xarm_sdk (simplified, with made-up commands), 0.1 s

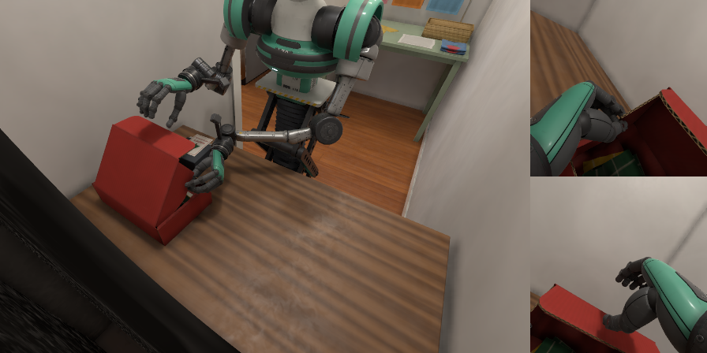R 532 -136 297, 75 6 -65, 65 4 76, 60, tips 15 9 124, 21 84 125, 4 84 125, -12 85 121, -28 87 109. L 575 -26 144, 92 -35 -21, -35 -94 -1, 0, tips 15 -39 124, 22 -52 125, 3 -52 124, -11 -48 120, -27 -50 109. Base. Camera 912 417 694, -62 -36 -70, -53 85 4
right.set_servo_cartesian([531.8, -135.7, 297.2, 130.8, -0.8, 94.1])
right.set_gripper_position(532)
right.move_thumb(15.1, 9.2, 124.3)
right.move_index(20.7, 84.1, 125.1)
right.move_middle(4.2, 84.5, 125.2)
right.move_ring(-12.3, 84.9, 121.4)
right.move_little(-27.5, 87.1, 108.9)
left.set_servo_cartesian([574.7, -25.7, 143.6, -178.2, -78.2, -22.5])
left.set_gripper_position(0)
left.move_thumb(14.9, -39.4, 124.3)
left.move_index(21.7, -52.3, 125.3)
left.move_middle(3.5, -52.1, 123.8)
left.move_ring(-11.4, -47.8, 119.8)
left.move_little(-27.3, -50.3, 109.3)
base.move(0.0, 0.0, 0.0)

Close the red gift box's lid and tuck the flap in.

right.set_servo_cartesian([534.2, -133.5, 296.6, 132.3, -0.7, 93.9])
right.set_gripper_position(531)
right.move_thumb(14.9, 8.6, 124.3)
right.move_index(20.7, 84.4, 125.1)
right.move_middle(4.1, 84.9, 125.3)
right.move_ring(-12.3, 84.7, 121.4)
right.move_little(-27.5, 87.2, 108.9)
left.set_servo_cartesian([574.7, -25.9, 143.1, -178.2, -78.2, -22.8])
left.move_thumb(16.9, -67.8, 110.6)
left.move_index(19.3, -34.4, 116.5)
left.move_middle(4.3, -45.1, 120.5)
left.move_ring(-11.3, -47.7, 119.7)
left.move_little(-27.0, -51.1, 109.3)
base.move(0.0, -0.1, 0.0)
